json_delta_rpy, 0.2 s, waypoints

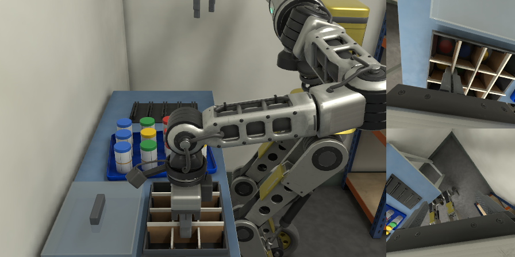R 331 -304 267, 0 0 -100, -34 -94 0, 110. L 267 566 47, 1 0 -100, 16 -99 0, 2. Base. Camera 191 1054 533, 11 -87 -48, -99 -13 1

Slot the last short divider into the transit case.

{"right": {"position": {"x": -0.1, "y": -0.1, "z": 0.0}, "rotation": {"roll": 0.2, "pitch": -0.2, "yaw": 0.4}}, "left": {"position": {"x": 0.0, "y": 0.0, "z": -8.0}, "rotation": {"roll": 0.1, "pitch": -0.8, "yaw": -0.1}, "grip": 0.00}, "base": {"forward": -0.2, "left": 0.0, "turn_left": 0.0}}
